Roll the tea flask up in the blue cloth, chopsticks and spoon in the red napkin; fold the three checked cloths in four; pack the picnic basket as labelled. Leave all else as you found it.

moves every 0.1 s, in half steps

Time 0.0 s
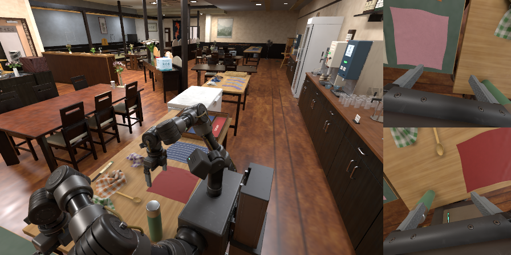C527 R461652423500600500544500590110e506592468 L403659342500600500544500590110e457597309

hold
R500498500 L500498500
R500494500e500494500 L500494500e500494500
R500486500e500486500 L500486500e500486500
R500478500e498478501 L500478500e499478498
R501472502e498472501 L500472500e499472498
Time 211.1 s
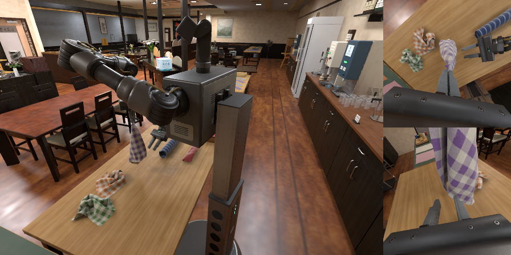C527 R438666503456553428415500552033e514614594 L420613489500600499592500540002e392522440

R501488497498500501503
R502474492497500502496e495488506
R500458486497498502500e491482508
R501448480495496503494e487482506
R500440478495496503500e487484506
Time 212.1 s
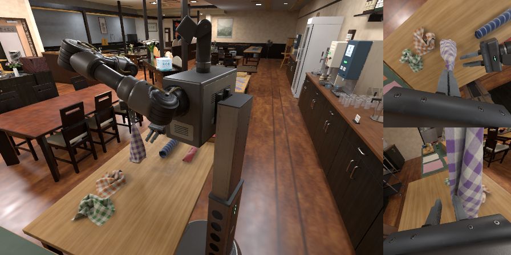C527 R437648495457547423413500549027e509609595 L421613490500600499592500540002e392522440

R488508479
R489510481
R489508481
R489508481
R490508482
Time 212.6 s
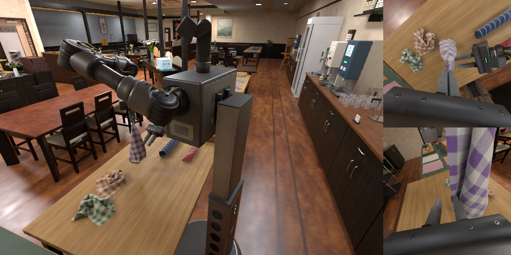C527 R434650490457547423413500549027e505612591 L421613489500600499592500540002e392522440

R489508481
R493510486
R496514491
R499522496
R502526499
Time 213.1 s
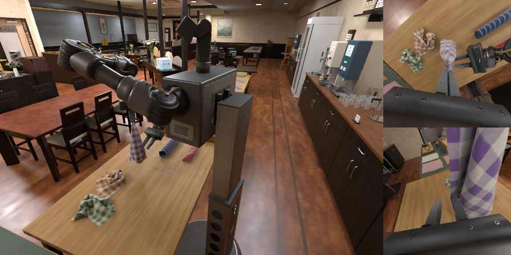C527 R432654487457547423413500549027e503615588 L420613489500600499592500540002e392522440

R504528502
R504526502
R504528502
R504530502
R505528504
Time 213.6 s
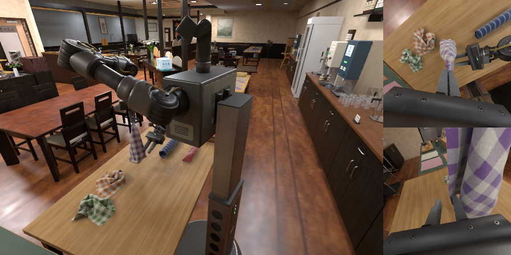C527 R433661488457547423413500549027e506618587 L420613489500600499592500540002e392522440

R505526504
R506528505
R505526504
R502520503
R501514502e500500500
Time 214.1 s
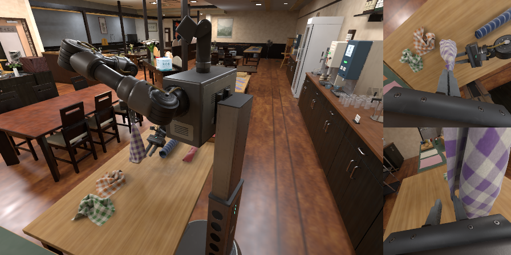C527 R434667489457547423413500549027e508621585 L421613489500600499592500540002e392522440

R503508501
hold
hold
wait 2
R498502497
R497504495
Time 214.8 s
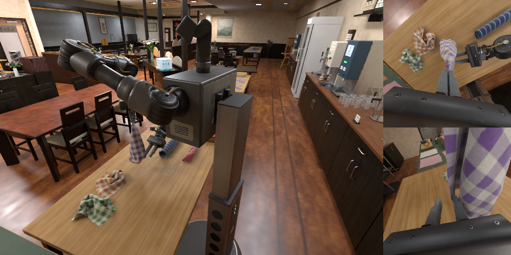C527 R434668489457547423413500549027e508621585 L421613490500600499592500540002e392522440

R493506490
R492508488
R494510487
R498510489
R498514494
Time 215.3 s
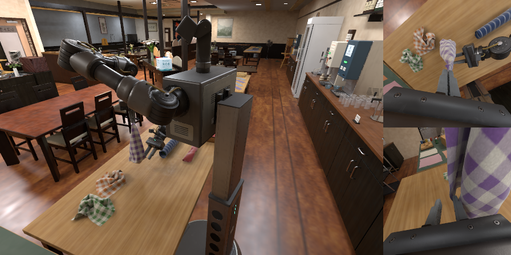C527 R433671486457547423413500549027e506623583 L420613489500600499592500540002e392522440

R501516497
R501514497
R501510497
hold
R500502500
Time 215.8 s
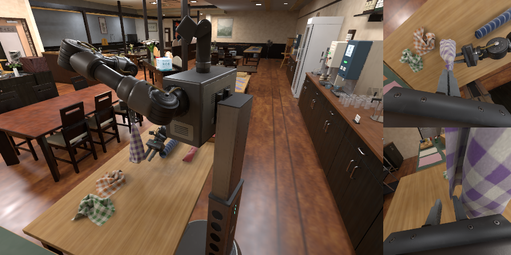C527 R433674485457547423413500549027e506624581 L421613489500600499592500540002e392522440

hold
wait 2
R499498496
R496498493500500500494
R494498495
R494500499500500500488
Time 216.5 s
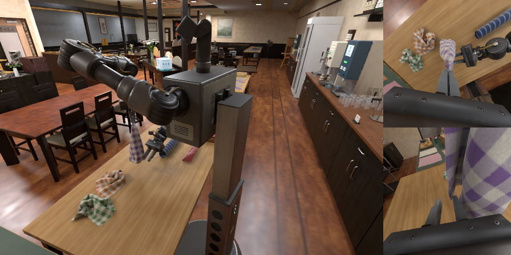C527 R432673485457547423413500549027e506624581 L421613489500600499592500540002e392522440

R494500502
R494500502500500500494
R494500502
R494500502
R492500503
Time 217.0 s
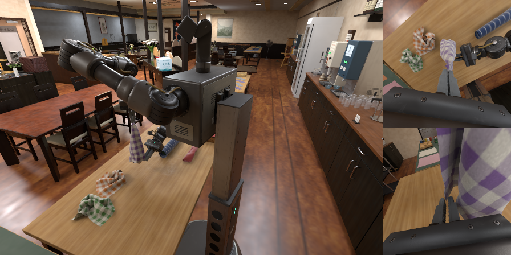C527 R431673485457547423413500549008e505624580 L421613489500600499592500540002e392522440

R492500503
hold
R500500500500500500503
R500500500500500500492
hold
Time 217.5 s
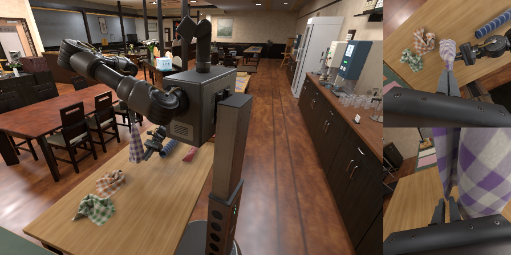C527 R430674485457547423413500549011e504624580 L420613489500600499592500540002e392522440

hold
hold
hold
hold
hold
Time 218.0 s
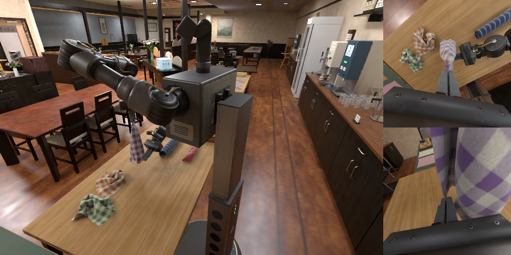C527 R430674485457547423413500549002e504624580 L420613489500600499592500540002e392522440

hold
hold
hold
R505498504
R508494509502500499500
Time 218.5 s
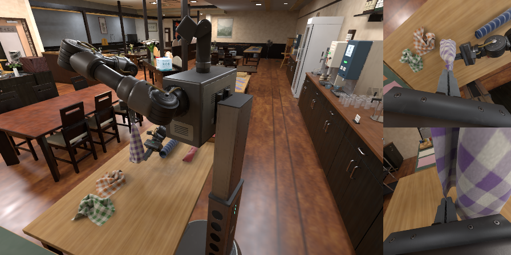C527 R430673486457547423413500549002e504624580 L420613489501600499592500540002e392522440

R515492514503500498500
R517492518503498498500
R518492519503498498500
R519490521503498498500
R519490521503498498500
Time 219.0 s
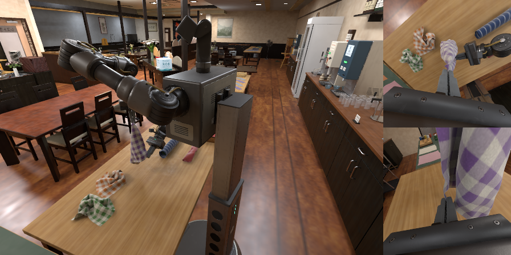C527 R434671490458550424412500548002e507621585 L421613489501600499592500540002e392522440

R519490521505498497500
R518488526507498496500
R519484531509498496500e503468529
R523482538511498495500e504460534
R525478544513496494500
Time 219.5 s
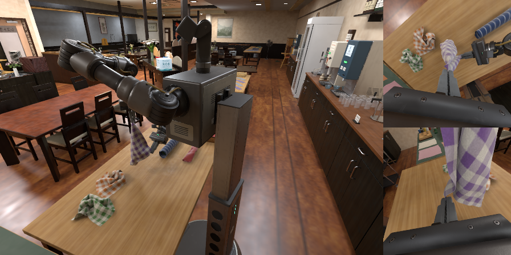C527 R438668497461556427412500547002e509614592 L421613489500600499592500540002e392522439

R526476545513496491500
R525476544513496491500
R519480535512498492500
R511486527509498496500
R505492514
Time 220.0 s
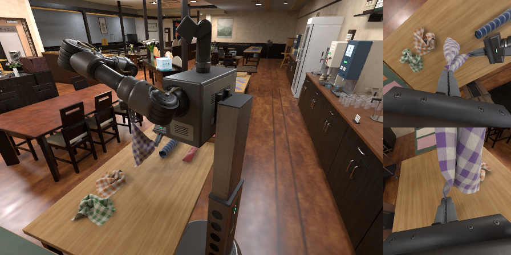C527 R444662508466566433411500545002e510604599 L421613490500600499592500540002e392522440

hold
hold
hold
hold
hold
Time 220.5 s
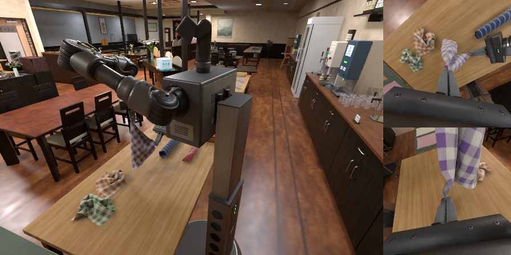C527 R444662508467567433411500545002e510604599 L421613489500600499592500540002e392522439

hold
hold
hold
hold
hold
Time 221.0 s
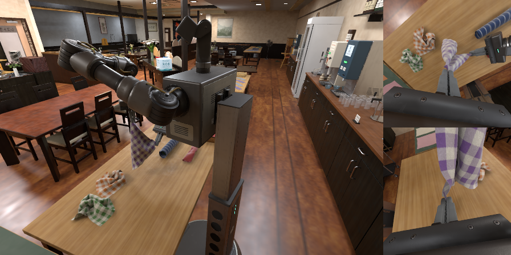C527 R444662508467567433411500545002e510604599 L421613489500600499592500540002e392522439

hold
hold
hold
hold
hold
hold
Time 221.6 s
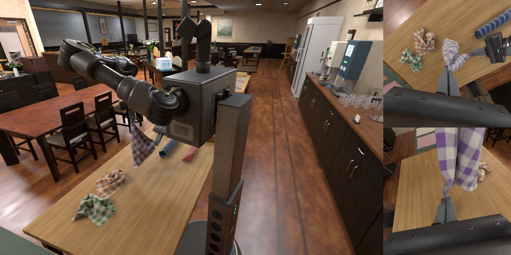C527 R444662508467567433411500545002e510604599 L421613489500600499592500540002e392522440

R503490508505500497500 L502504496
R503478515511498495500 L503510491500504500500
R504464524519496492500 L505518487500508500500
R505456528522496490500 L508524483500512500500
R503450532525496488500 L510526479500512500500
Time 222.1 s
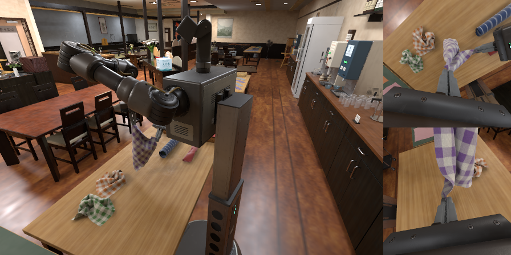C527 R445656513471575441410499543002e505595601 L422616487500600499594500535002e391524439

R503448532525496488500 L509526477502512499500
R505446533525496488500 L509524477502512499500
R506446534525496488500 L510524479500512500500
R508446536527494486500 L510526479500512500500
R508448536527494486500e458410488 L510526479500512500500
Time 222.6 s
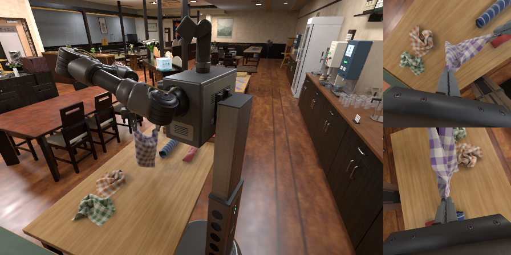C527 R446644521480588457409499541002e494575601 L424622482500600500597500526002e389529438

R508448536525496488500 L510526479500512500500
R505450533525496488500 L508524480500512500500
R505458525519496489500e474422479 L506520484500510500500
R502468518516498492500e479428483 L505514487500508500500
R502482511e489454488
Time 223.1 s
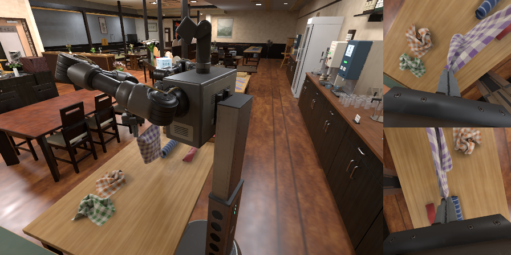C527 R447631529490597476407500537002e486554596 L426628477501600500599499515002e387533438

L502502499
hold
hold
hold
hold
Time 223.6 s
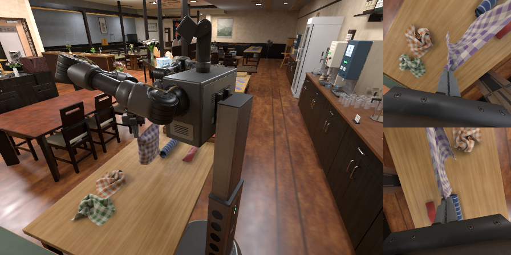C527 R447630530491597477407500537002e486552596 L426629477501600500599499515002e387533438

hold
hold
hold
hold
hold
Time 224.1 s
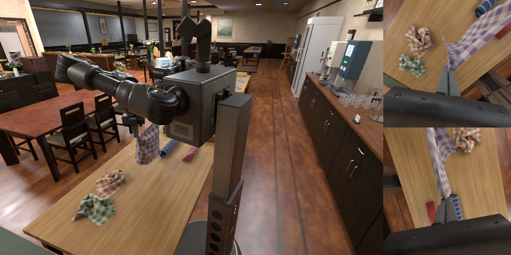C527 R447630530491597477407500537002e486552596 L426629477501600500599499515002e387533438

hold
hold
hold
hold
hold
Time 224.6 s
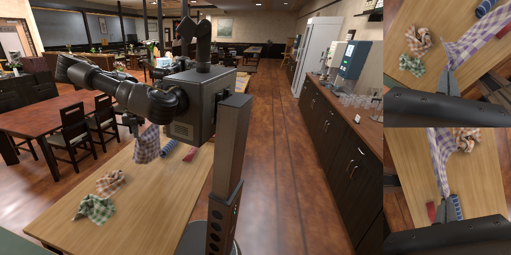C527 R447630530491597477407500537002e486552596 L426629477501600500599499515002e387533438

hold
hold
hold
hold
hold
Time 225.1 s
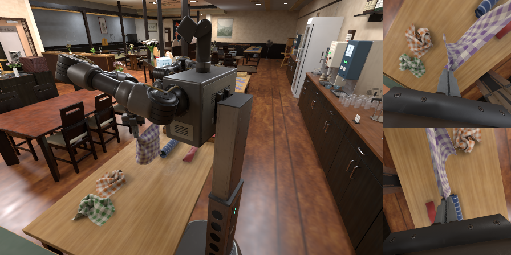C527 R447630530491597477407500537002e486552596 L426629477501600500599499515002e387533438

hold
hold
hold
hold
hold
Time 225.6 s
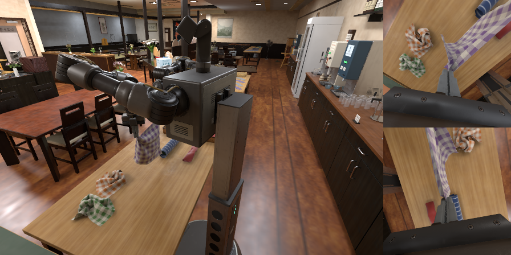C527 R447630530491597477407500537002e486552596 L426629477501600500599499515002e387533438

hold
hold
hold
hold
hold
R491506504 L489508502500496500500
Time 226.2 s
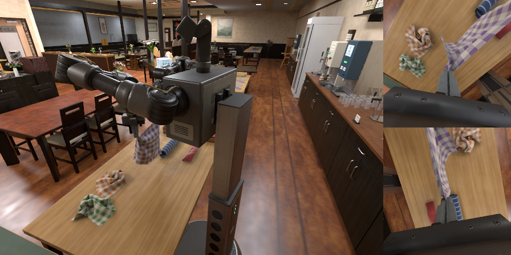C527 R447630530491597477407500537002e486552596 L426629477501600500599499515002e387533438

R478514510502498499500 L479518505500492500500
R464526515 L465530509500486500500
R455534519503500498500 L455538511500484500500e490528492
R449538520 L449544513500482500500e492530491
R450538519504500499500 L451544514501482502500e490534492
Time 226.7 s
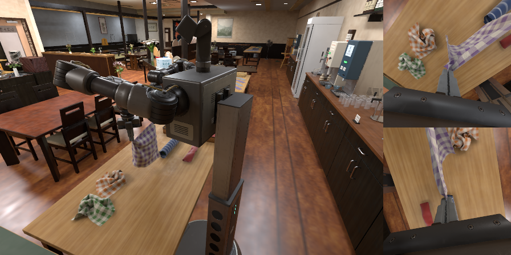C527 R438637534493597479407501537002e482556593 L417637479501600500596499527002e385540436

R467540512 L465546509501484502500
R485542506 L481546503501488502500
R506546498 L505550497
R520546494 L520548494
R530550491 L531550489
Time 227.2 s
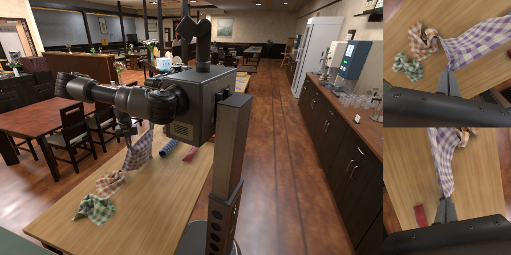C527 R435648534493598480407500536002e480564591 L414649480500600500594500535002e383550437

R534550489503500501500 L536550485
R539552486 L538550481
R539550483502500499500 L540550480500502500500
R544552482502500499500 L543550481e507542524
R546552483502500499500e506536498 L544550482498502501500
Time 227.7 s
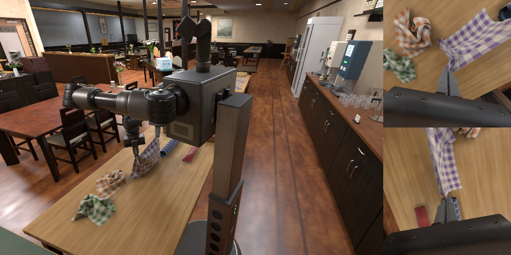C527 R445662531493598482407500536002e481574591 L424662476500600500594500534002e384562441

R548552485502500499500 L544550482498504501500
R545550484502500499500 L544550482
R545552481503500498500 L543550481500502500500
R544546480 L541546479500504500500
R543544481503500501500 L543546478
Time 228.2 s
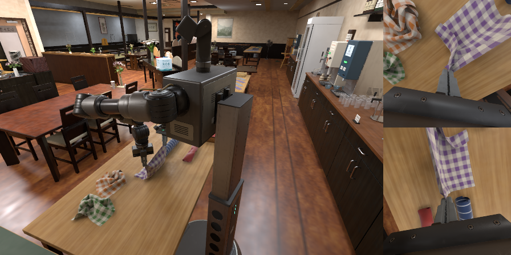C527 R457675526494598484407500537002e483585590 L435675472500600500595500531002e387575448

R544544482503500501500 L545546481500504500500
R548544482 L545544481500506500500
R548542482502500499500 L543542481500506500500e521572498
R545540481503500498500 L544542480500504500500
R543540481 L546544479500504500500
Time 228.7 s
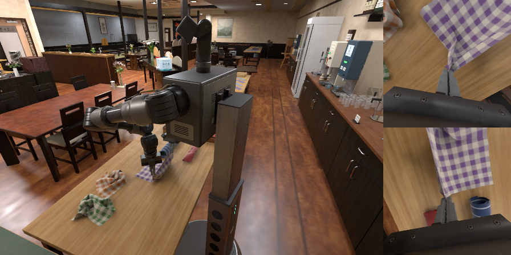C527 R468686522494599486407500537002e486596587 L446686467500600500596500528002e393592450

R543540481e506536484 L544542480500506500500
R548542482502500499500e509538484 L544540482500506500500
R546538483504500499500 L543536485500506500500
R545538481 L545536484500506500500
R543536481503500498500 L545536481500506500500
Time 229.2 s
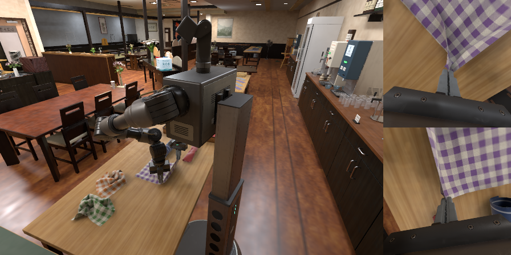C527 R479695517495599488407500537002e488606583 L457696463500600500597500523002e401605453

R545536481503500498500 L546536479500506500500e535556495
R545534481 L547536480500508500500e536562482
R546532483504500499500 L545534481500508500500e537556487
R540526485 L539526483500506500500
R531518489 L530518487500506500500
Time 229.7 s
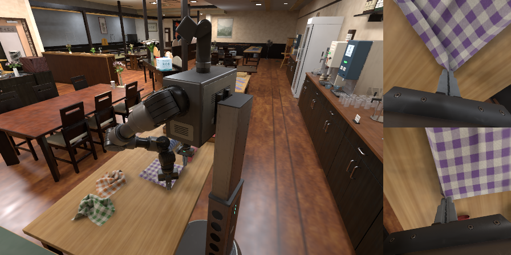C527 R491705512496600492407500537002e492616579 L469705458500600500599500517002e410619451

R515510494 L517508493
R506504498
L502500499
hold
R500498500502500499500
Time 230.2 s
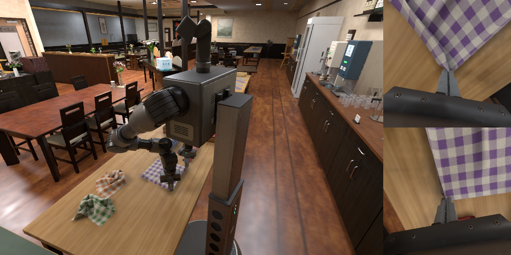C527 R493706512496600492407500537002e493618578 L472707457500600500599500515002e412621451

hold
hold
hold
hold
L500500500500500500514
L502502499500500500507
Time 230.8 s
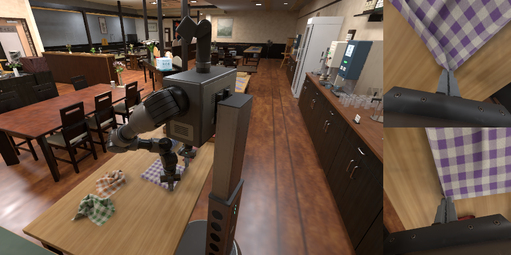C527 R493706512497600492407500537002e492617578 L472707457500600500599500515007e412621451

hold
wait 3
L500500500500500500508
L501500497
L502500496500500500516
hold
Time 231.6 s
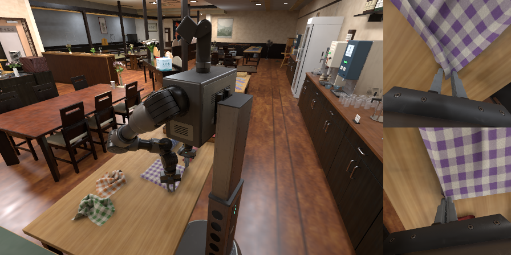C527 R493706512497600492407500537002e492617578 L472707457500600500599500515024e412621451

L503498498500500500505
L504494495500502500500
L503486491500504500504
L502476489500506500500
L494472495500510500500
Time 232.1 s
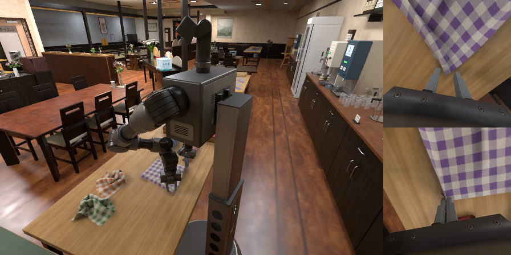C527 R493706512497600492407500537002e492617578 L473704455501600500599499513033e412620453

L482472502498516501500
L464472515498522501500
L446470527500528500500
L434470535500530500500
L430472540500532500500
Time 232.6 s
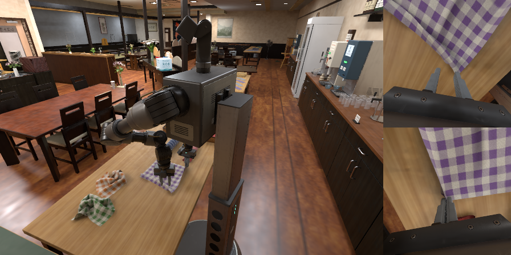C527 R493706512497600492407500537002e492617578 L462696459500600500600500492033e404610452

L430472540500532500500e452436482
R500500500 L432470539500532500500e456436482
L439472534500530500500e464446483
L453478527500524500500e474460486
L471486517500514500500e483476492
